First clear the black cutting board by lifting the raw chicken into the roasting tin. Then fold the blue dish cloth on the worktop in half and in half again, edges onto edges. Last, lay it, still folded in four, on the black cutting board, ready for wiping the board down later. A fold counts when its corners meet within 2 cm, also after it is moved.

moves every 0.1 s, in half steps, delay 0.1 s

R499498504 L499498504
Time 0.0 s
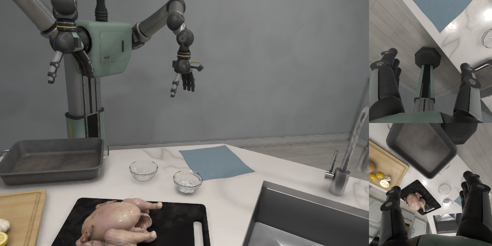C522 R404554477501600500549500587126t500425645i523574647m500574647r477574647e335471510 L501578547500600500450500413126t500576645i523426647m500426647r477426647e487488620

Rt500498499i500503499m500503499r500503499
Rt500490494i500510495m500510495r500510495
Rt500480487i500520489m500520489r500520489
Rt500476482i500525484m500525484r500525484
Rt500480484i500520486m500520486r500520486
hold
Ri500505495m500505495r500505495
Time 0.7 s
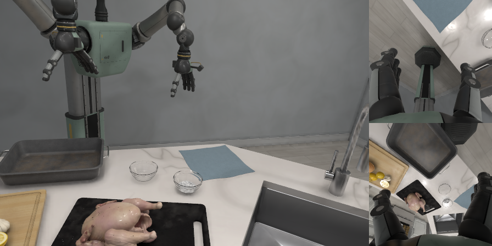C522 R404554477501600500549500587126t500405631i523597633m500597633r477597633e335471510 L501578547500600500450500413126t500576645i523426647m500426647r477426647e487488620

hold
Rt500498498
Li500498499r500498499
Li500490495r500490495
Li500486493r500486493
Li500480489r500480489
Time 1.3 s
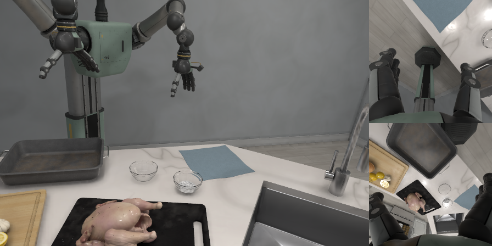C522 R404554477501600500549500587126t500398625i523600630m500600630r477600630e335471510 L501578547500600500450500413126t500576645i523419643m500426647r477419643e487488620

Li500484491r500484491
Li500487491r500487491
Li500491492r500491492
hold
hold
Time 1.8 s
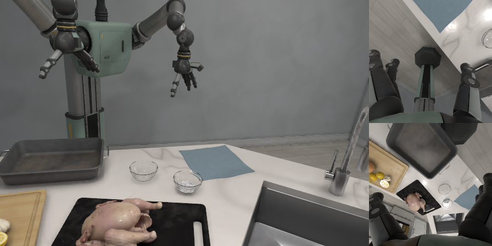C522 R404554477501600500549500587126t500398625i523600630m500600630r477600630e335471510 L501578547500600500450500413126t500576645i523401632m500426647r477401632e487488620

hold
R498498500500500498500 Li500499500r500499500
R498496491501502494500
R495494483502504490500
R494494477505506487500
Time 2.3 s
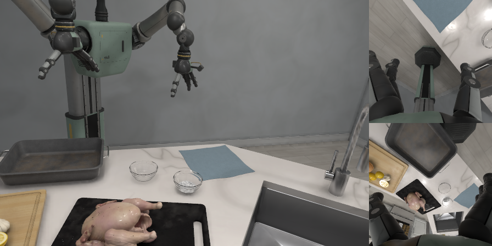C522 R404553475504600500550498586126t500398625i523600630m500600630r477600630e334471509 L501578547500600500450500413126t500576645i523397629m500426647r477397629e487488620

R492496470505506483500
R491498462506506479500
R488502455507508477500
R487506451509508475500
R488512447509508473500e465562473
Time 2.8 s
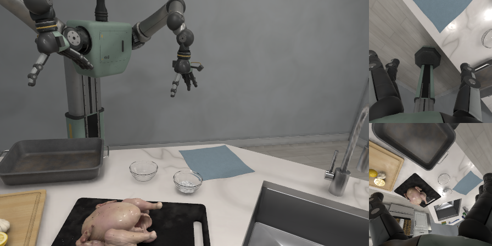C522 R402554463525597507554480582126t500398625i523600630m500600630r477600630e323483505 L501578547500600500450500413126t500576645i523398629m500426647r477398629e487488620

R487520442508508471500e465572469
R487528440508506471500e469576470
R491538439508506471500e478580467
R497550440508504471500e487586463
R505558444508502471500e497586463
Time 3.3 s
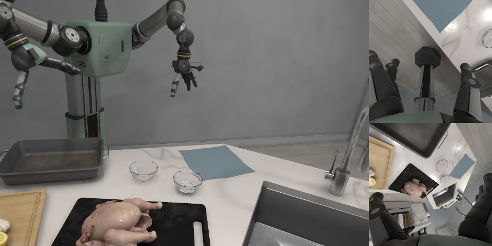C522 R400563446551585513549459576126t500398625i523600630m500600630r477600630e315504497 L500578547500600500450500413126t500576645i523398629m500426647r477398629e487488620

R513566445507502473500e508590461
R524570452505500476500e522584459
R535574456502496480500e535576458
R544576462499494482500e547576458
R555574466497494485500e557570460
